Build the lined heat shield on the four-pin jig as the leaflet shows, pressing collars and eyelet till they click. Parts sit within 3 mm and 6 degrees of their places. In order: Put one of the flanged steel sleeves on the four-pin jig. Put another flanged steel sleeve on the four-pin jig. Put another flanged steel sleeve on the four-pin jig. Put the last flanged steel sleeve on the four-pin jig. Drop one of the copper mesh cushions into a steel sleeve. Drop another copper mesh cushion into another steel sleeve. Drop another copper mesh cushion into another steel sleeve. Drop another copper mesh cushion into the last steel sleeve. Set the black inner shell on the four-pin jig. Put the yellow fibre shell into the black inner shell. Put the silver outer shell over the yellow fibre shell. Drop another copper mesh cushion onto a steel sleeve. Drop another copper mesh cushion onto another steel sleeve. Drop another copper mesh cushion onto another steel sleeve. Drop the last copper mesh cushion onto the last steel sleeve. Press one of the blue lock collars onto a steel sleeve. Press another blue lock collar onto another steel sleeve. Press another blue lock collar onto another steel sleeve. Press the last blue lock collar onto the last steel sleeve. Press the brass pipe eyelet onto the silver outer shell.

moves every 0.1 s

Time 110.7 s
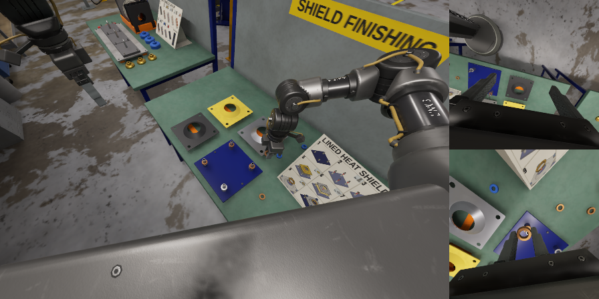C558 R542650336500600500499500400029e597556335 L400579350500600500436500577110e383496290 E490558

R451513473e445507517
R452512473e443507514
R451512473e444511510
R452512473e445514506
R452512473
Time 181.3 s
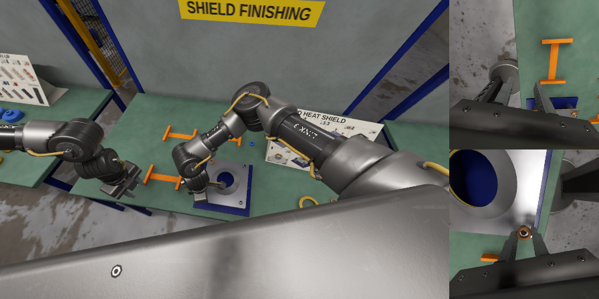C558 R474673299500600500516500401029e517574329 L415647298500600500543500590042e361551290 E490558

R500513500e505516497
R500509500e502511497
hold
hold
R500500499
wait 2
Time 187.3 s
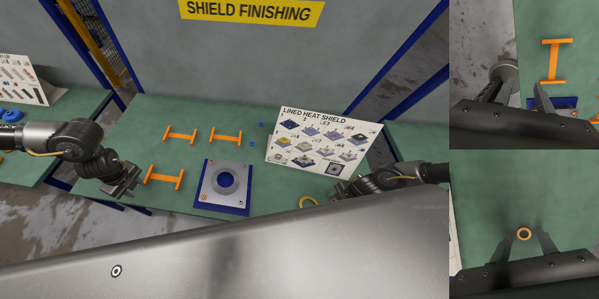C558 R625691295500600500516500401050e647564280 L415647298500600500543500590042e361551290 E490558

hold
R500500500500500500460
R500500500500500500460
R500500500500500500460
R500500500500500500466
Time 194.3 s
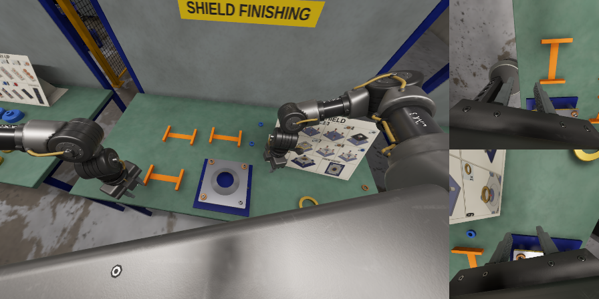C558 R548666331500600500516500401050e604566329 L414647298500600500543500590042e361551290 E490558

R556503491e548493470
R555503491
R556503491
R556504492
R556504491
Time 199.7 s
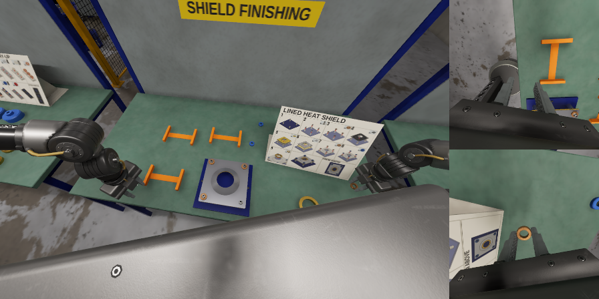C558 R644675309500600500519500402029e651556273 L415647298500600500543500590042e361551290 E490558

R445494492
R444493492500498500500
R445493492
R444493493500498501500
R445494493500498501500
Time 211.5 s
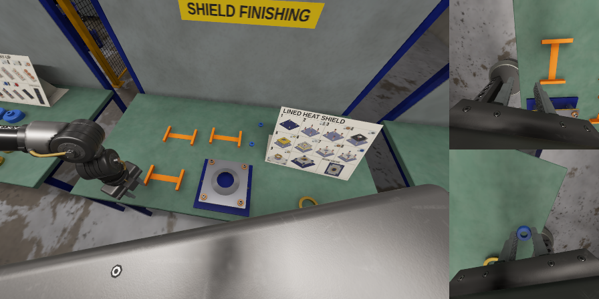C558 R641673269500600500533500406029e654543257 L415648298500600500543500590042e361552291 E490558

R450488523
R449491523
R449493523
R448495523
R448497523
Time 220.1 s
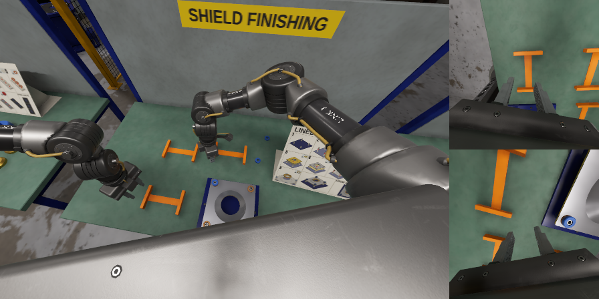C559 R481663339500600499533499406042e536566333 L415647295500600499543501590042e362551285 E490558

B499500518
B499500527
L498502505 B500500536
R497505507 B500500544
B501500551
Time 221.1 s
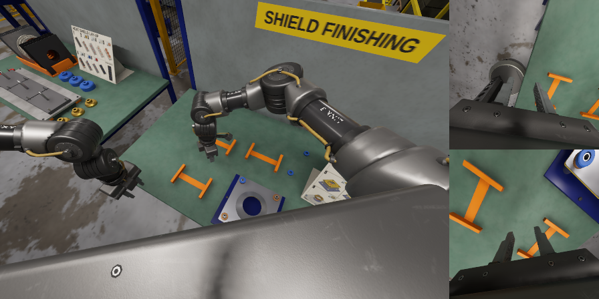C558 R481662342500600500533500406042e535566339 L414647298500600500543500590042e361551291 E490558

B501500580
B500500582
B500500583
B500500583
R500499499 B500500582
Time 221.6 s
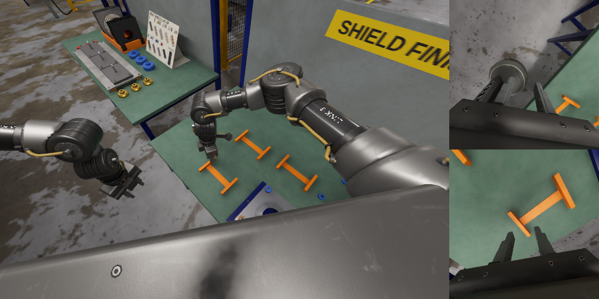C558 R481662342500600500533500406042e535566338 L414647298500600500543500590042e361551290 E490558

L501500500 B500500579
B500500577
B500500574
B500500569
B500500563
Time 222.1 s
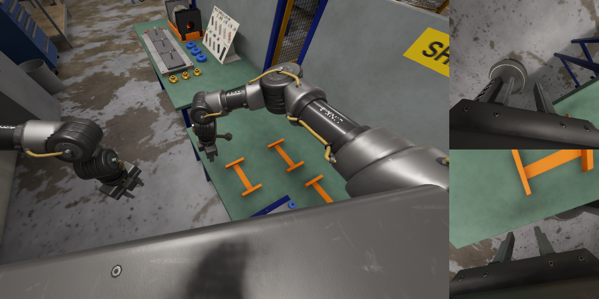C558 R481662342500600500533500406042e535566338 L414647297500600500543500590042e361551290 E490558

B500500557
R502500500 B500500550
L502500501 B500500543
B500500535
B500500526
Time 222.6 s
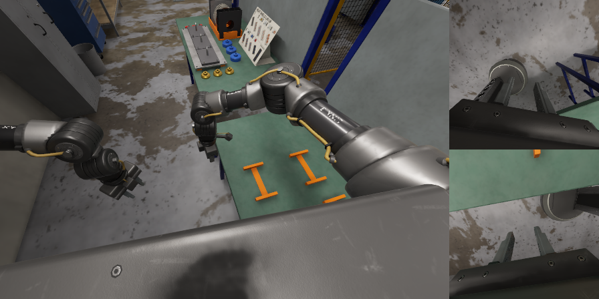C558 R481662342500600500533500406042e535566338 L414647297500600500543500590042e361551290 E490558

R501500500 B500500518
R502500501 L501499501 B500500509
B497500498
B487500486
B474501471
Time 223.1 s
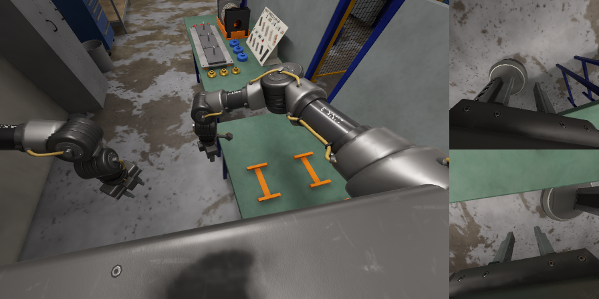C558 R481663341500600500533500406042e536566336 L415647297500600500543500590042e362551289 E490558

R503498496 L503498497 B461502457
B451502447
B443503440
R501498498 B438504433
B437504432
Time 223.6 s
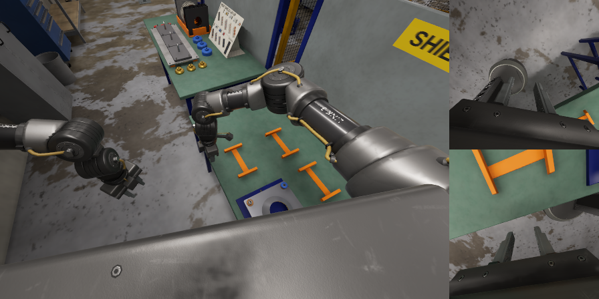C558 R481662342500600500533500406042e535566338 L415647298500600500543500590042e361551291 E490558

L499501500 B439504436
B444503441
B450503448
B459502458
B471501471
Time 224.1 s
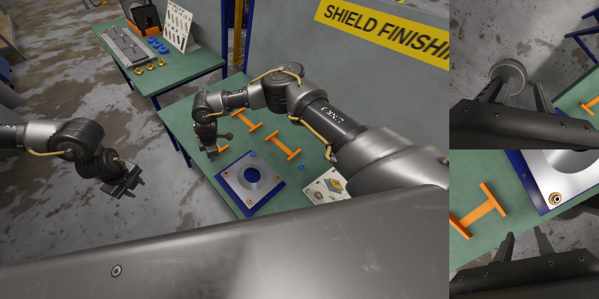C558 R481662343500600500533501406042e535566339 L415647298500600500543500590042e361551292 E490558

B484501485
R497502503 L497502502
L497502503
R498502502
hold
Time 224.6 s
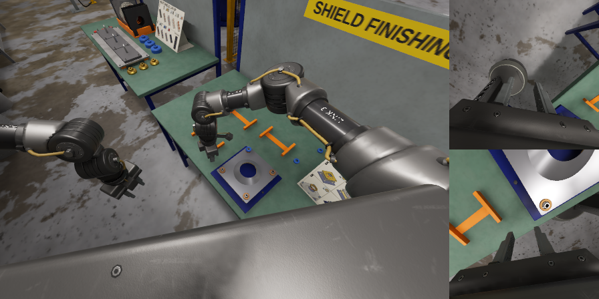C558 R481663342500600500533500406042e536566337 L415647297500600500543500590042e362551290 E490558

hold
hold
hold
hold
hold
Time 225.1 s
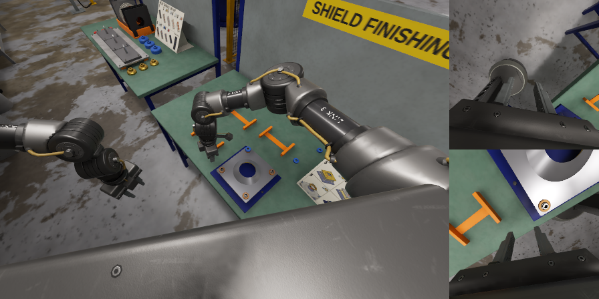C558 R481662342500600500533500406042e535566338 L415647298500600500543500590042e361551290 E490558

hold
hold
R512499500500496500509
R524498502500492500500
R540497506500487500500
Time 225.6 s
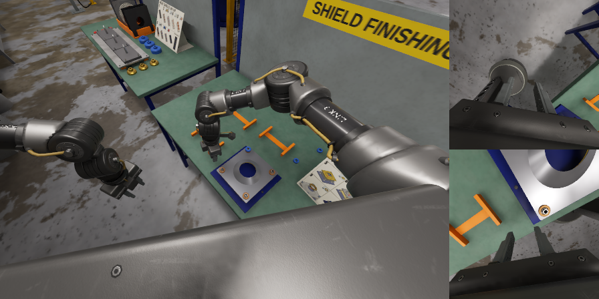C558 R486662342500600500538500407044e540565339 L415647298500600500543500590042e361551291 E490558

R550497507500483500500
R557497507500480500500
R557496506500480500500e551486505
R556496505500480500500
R556497505500480500500
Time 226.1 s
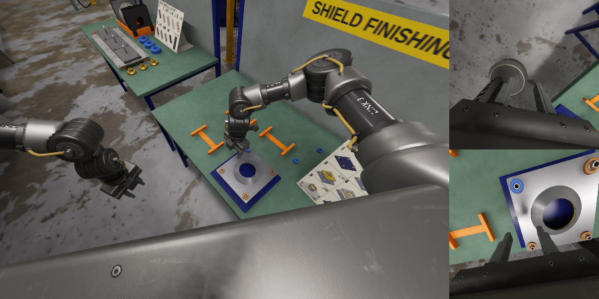C558 R512660345500600501566501425051e564560342 L415647298500600500543500590042e361551290 E490558

R556499505500480500500
R557501505500480500500
R557503504500481499500e547492490
R557505503500481499500e545492488
R556507502500480500500e542495486
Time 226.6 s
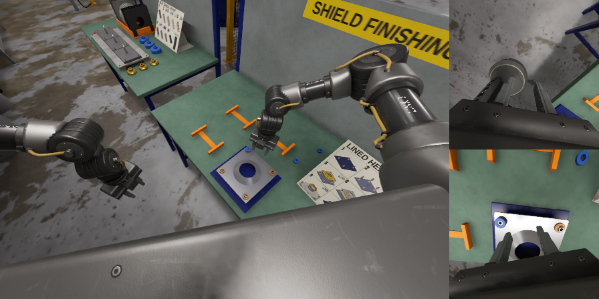C558 R541661347500600501588500452051e590556337 L415647298500600500543500590042e361551290 E490558

R555508502499480500500e543498483
R556510503500480500500e544505479
R556512503500481500500e542509477
R556514503500481500500e540510475
R555515504500480500500e536509475
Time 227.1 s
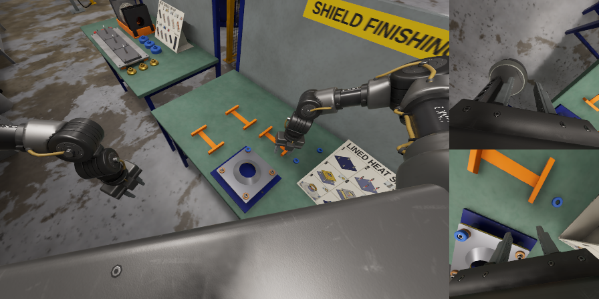C558 R570667349500600500599500485051e612558327 L415647298500600500543500590042e361551290 E490558

R554515504501480500500
R552515503501481499500
R541512502500485499500e519507483
R529508502500489500500e514509486
R515504502500494500500e506504494
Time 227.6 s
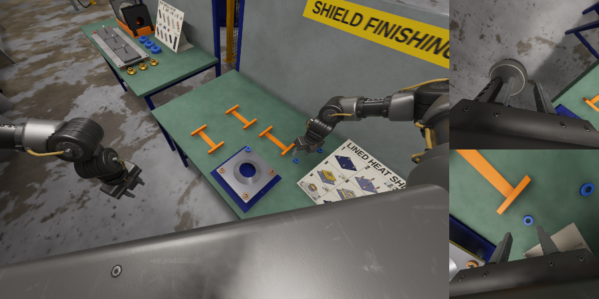C558 R593673350500600500599500514051e623561317 L415647298500600500543500590042e361551290 E490558

R507502501e502500498
hold
R499499500
hold
hold
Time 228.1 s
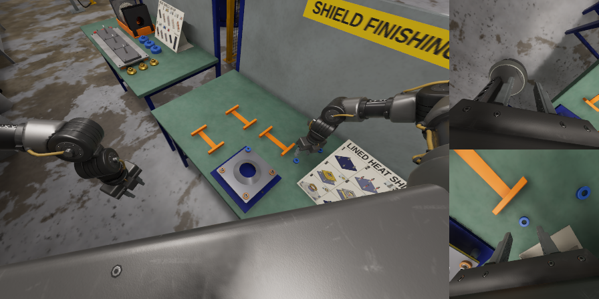C558 R595674350500600500599500516051e624561316 L415647298500600500543500590042e361551290 E490558

hold
R500510499
R499522499
R499530499
R500531500
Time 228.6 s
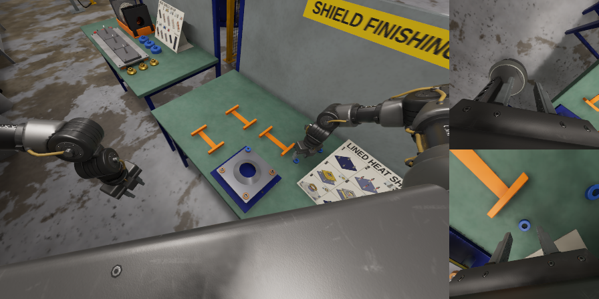C558 R594683350500600500599500516051e621566318 L415647298500600500543500590042e361551290 E490558

R500528500
R501522499501500500500
R500513500
R500507500
hold
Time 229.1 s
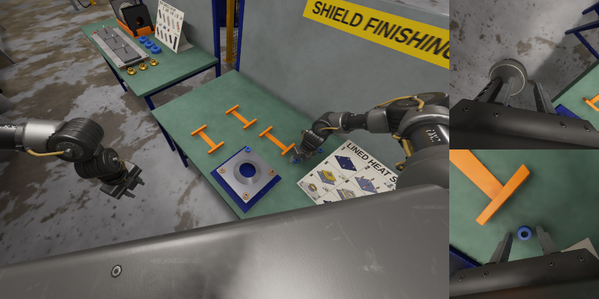C558 R594691350500600500599500516051e618573319 L415647298500600500543500590042e361551290 E490558

hold
R500500500500500500460
R500500500500500500460
R500500499500500500460
R500500499500500500460
R500500500500500500471
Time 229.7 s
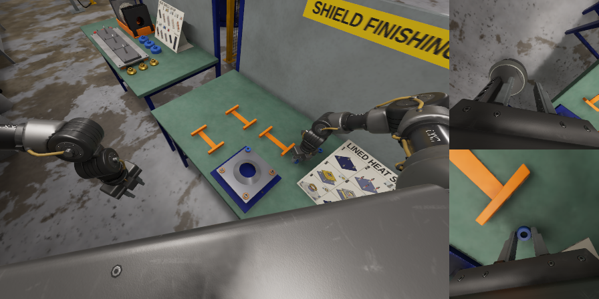C558 R594691350500600500599500516029e618573318 L415647298500600500543500590042e361551290 E490558

hold
R500498500
R500488500
R499477500
R490464499
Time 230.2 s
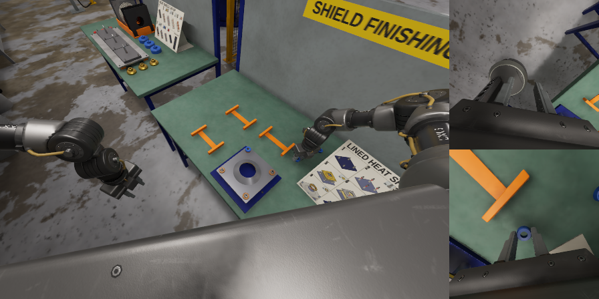C558 R594685350500600501599500516029e620570318 L415647298500600500543500590042e361551290 E490558

R478458498
R464460498e494478510
R453468496e485483516
R447478493e478491519
R445483490e474495520
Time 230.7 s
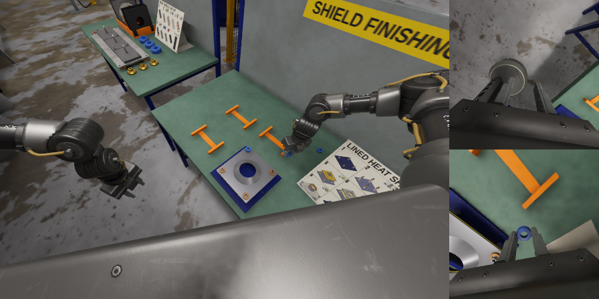C558 R576669348500600501599500516029e616561323 L415647298500600500543500590042e361551290 E490558

R446486488
R446487487
R445488486
R445490486
R444491486
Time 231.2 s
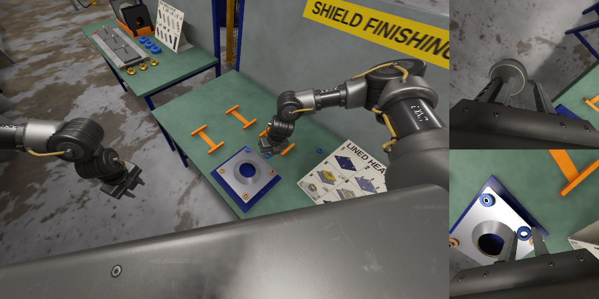C558 R545663341500600501599500516029e599561333 L415647298500600500543500590042e361551290 E490558

R444493486e451501518
R444494486e448500516
R444495486
R444497486
R444498486
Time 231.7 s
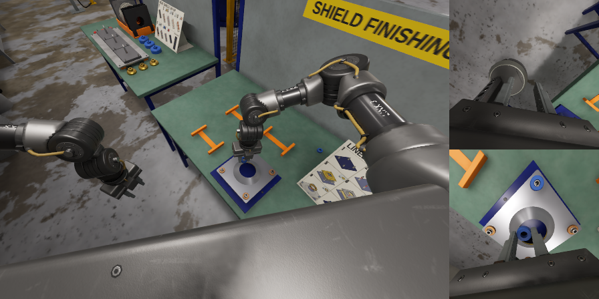C558 R516660335500600500599500516029e572562341 L415647298500600500543500590042e361551290 E490558

R444499487
R447499488
R457499489
R471499492
R485500496
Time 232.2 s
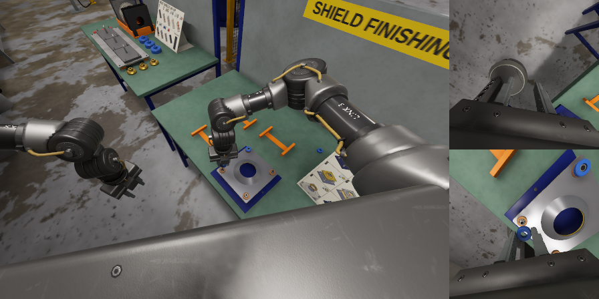C558 R495660330500600500599500516029e550565341 L415647298500600500543500590042e362551290 E490558

R495500499
hold
hold
R500500500
hold
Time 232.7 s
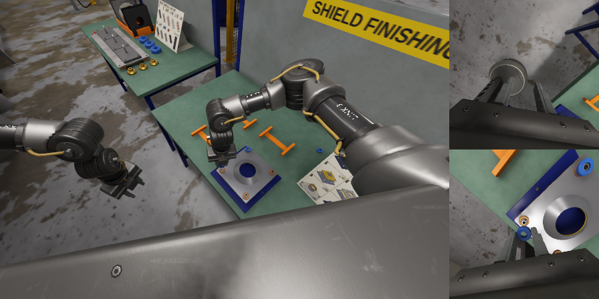C558 R494660330500600500599500516029e548565340 L415647298500600500543500590042e361551290 E490558

hold
hold
hold
R500509501
R500518501
R500524501e498513497
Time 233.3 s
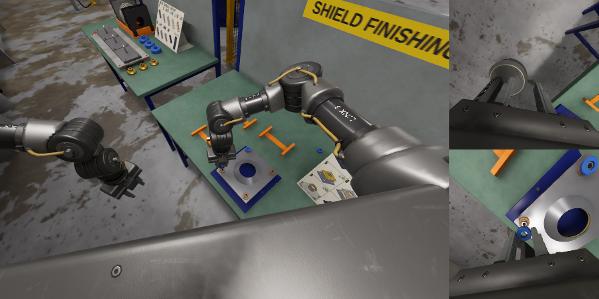C558 R494663330500600500599500516029e547568340 L415647298500600500543500590042e361551290 E490558

R501524502
R500520501
R500515500
R500512500
R500510500
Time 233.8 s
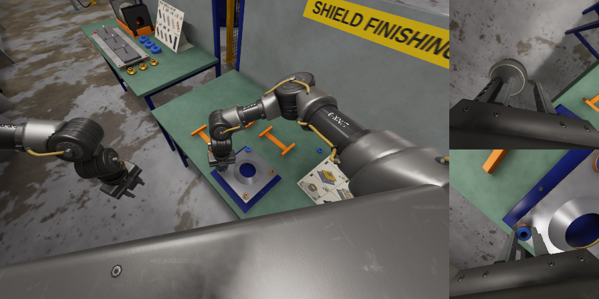C558 R494673330500600500599500516029e546573338 L415647298500600500543500590042e361551290 E490558

R500509500
R500508500
R500507500
R500506500
R500501500
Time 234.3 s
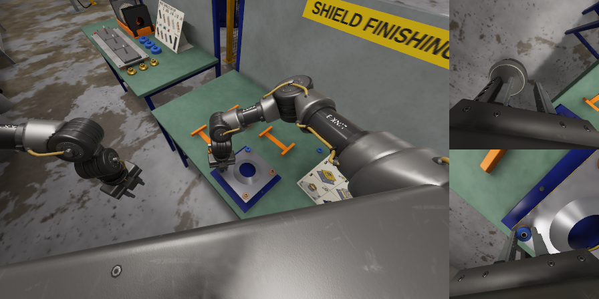C558 R494675331500600501599500516029e546575338 L415647298500600500543500590042e361551291 E490558

R500497500
R500495500
R500494499
R500495499
hold
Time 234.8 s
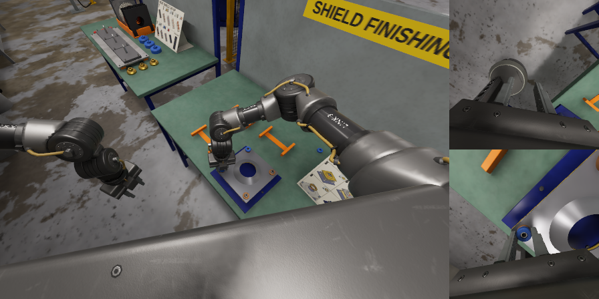C558 R494673330500600500599500516029e546574338 L415647298500600500543500590042e361551290 E490558

hold
hold
R500502500
R500504500
R500504499
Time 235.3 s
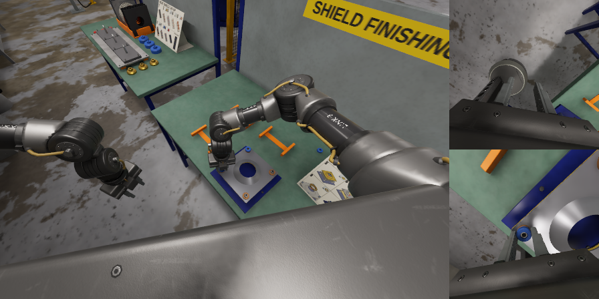C558 R494674330500600500599500516029e546575338 L415647298500600500543500590042e361551290 E490558

R500501499500500500514
R500500499500500500513
hold
hold
R500498500
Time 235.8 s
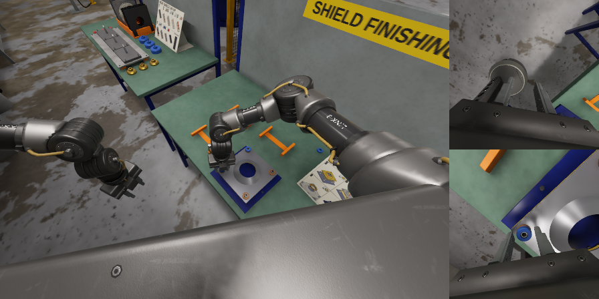C558 R494675330500600500599500516042e546575338 L415647298500600500543500590042e361551290 E490558

R501488500
R503476501500500500508
R514467503
R528464506
R543471510
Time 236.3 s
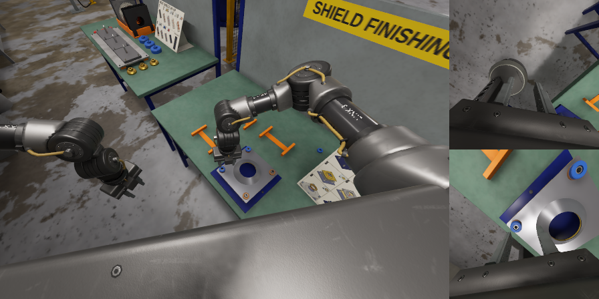C558 R502661332500600501599500516050e553567341 L415647298500600500543500590042e362551290 E490558

R552481512e552480504
R557491513e555484500
R557495514
R556499514
R555502515
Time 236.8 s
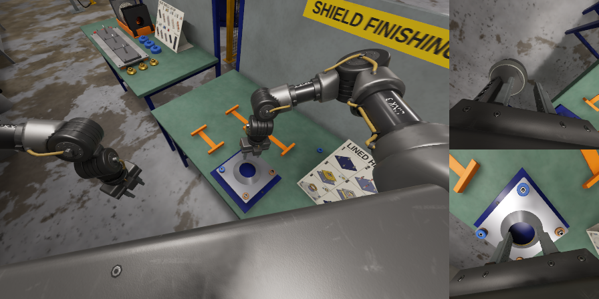C558 R527657338500600500599500516050e581559340 L415647298500600500543500590042e361551290 E490558

R556505516
R556507516
R557507516
R556507516e540495481
R556507517
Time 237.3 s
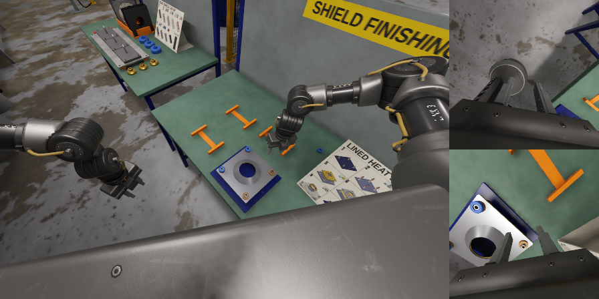C558 R556660346500600500599500516050e605558330 L415647298500600500543500590042e361551290 E490558

R555507516
R556508515
R556508516
R556509516
R555509515
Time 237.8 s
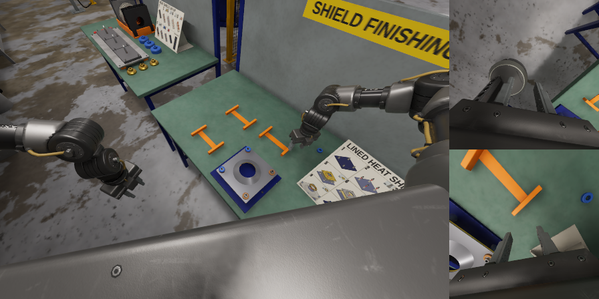C558 R587665355500600500599500516050e620558320 L415647298500600500543500590042e361551290 E490558

R556509515e515500487
R555510515e509502493
R556511515e506503494
R555511515
R556511515
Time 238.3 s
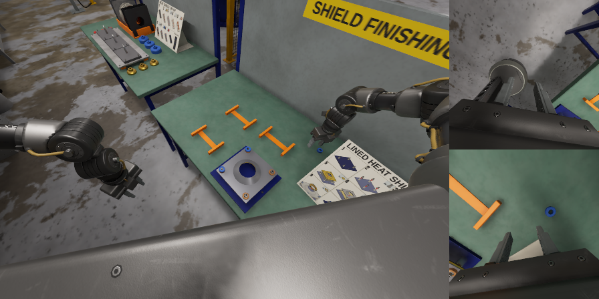C558 R616671362500600500599500516050e625560316 L415647298500600500543500590042e361551290 E490558

R553511514
R542508511
R529505508
R516503504
R506501502e499507500
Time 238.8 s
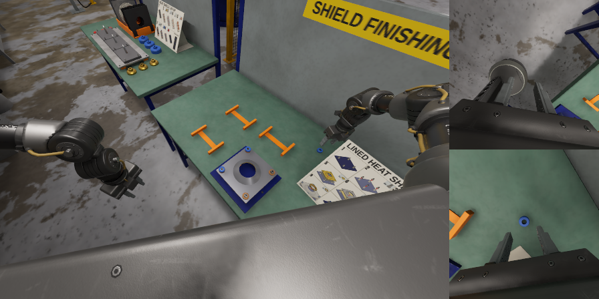C558 R632674366500600500599500516050e622565317 L415647298500600500543500590042e361551290 E490558

hold
hold
R500500500
hold
hold
R499510500
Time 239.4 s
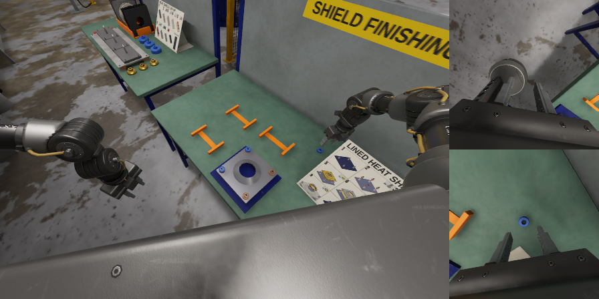C558 R632674366500600500599500516050e622566317 L415647298500600500543500590042e361551290 E490558

R499521500499500500500
R499530499
R500531500
R500528499
R500522500
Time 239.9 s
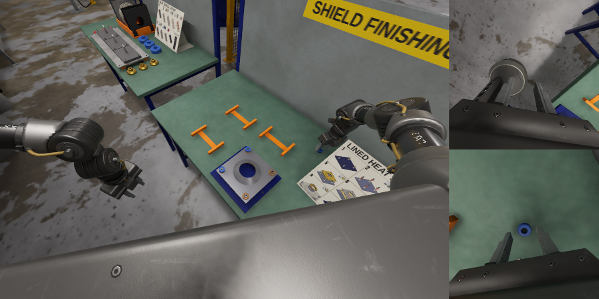C558 R632687366500600499599500516050e614578319 L415647298500600500543500590042e361551290 E490558

R500514500
R500507500
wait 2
R500500500
R500500500500500500460
R500500500500500500460
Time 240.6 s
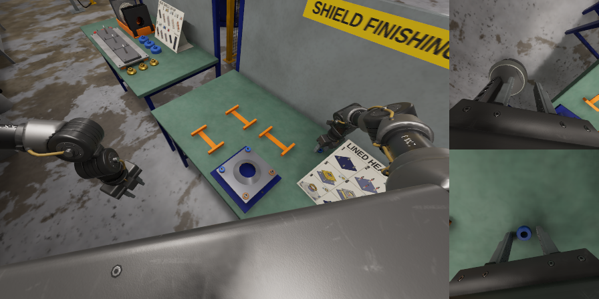C558 R632691366500600499599500516050e610582320 L415647298500600500543500590042e361551290 E490558

R500500500500500500460
R500500500500500500464
hold
hold
R500494500
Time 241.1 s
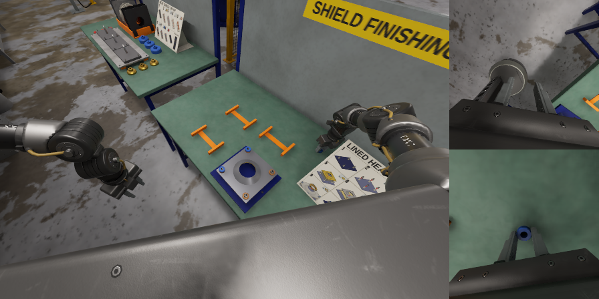C558 R632691366500600499599500516029e610583320 L415647298500600500543500590042e361551290 E490558

R500483500
R495471498
R485461495
R471460492500500500500
R459467489
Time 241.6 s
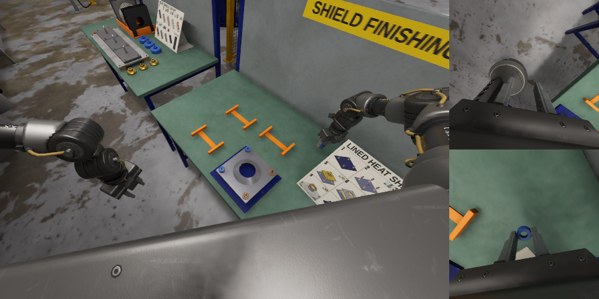C558 R624675364500600500599500516029e622567317 L415647298500600500543500590042e361551290 E490558

R451475487
R449480485
R449483483
R448486481e499491502
R450489478e495493506
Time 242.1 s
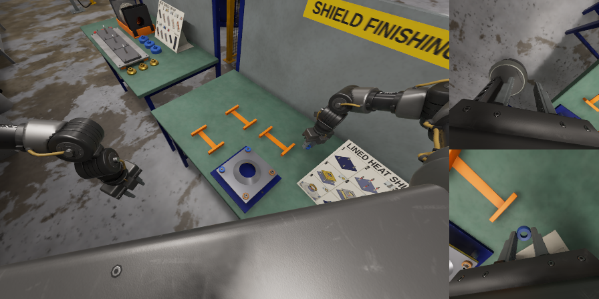C558 R601667357500600500599500516029e626560315 L415647298500600500543500590042e361551290 E490558

R449491475
R450493472
R452493471
R453494469
R455495467
